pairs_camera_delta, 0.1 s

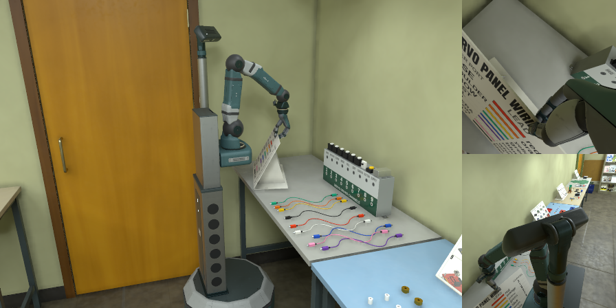R 267 -111 2185, -58 79 20, 81 53 23, 0, tips 14 44 123, 16 56 123, 3 55 125. Base. Camera 812, -3 -95 -30

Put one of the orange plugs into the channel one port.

position x=+5 y=+0 z=-2 rotation rx=-0.1 ry=-1.9 rz=-0.6 thumb thumb_x=+4 thumb_y=+32 thumb_z=-19 index index_x=+4 index_y=-20 index_z=-10 middle middle_x=+2 middle_y=-13 middle_z=-7 | base forward=+0 left=+0 turn_left=+0.0
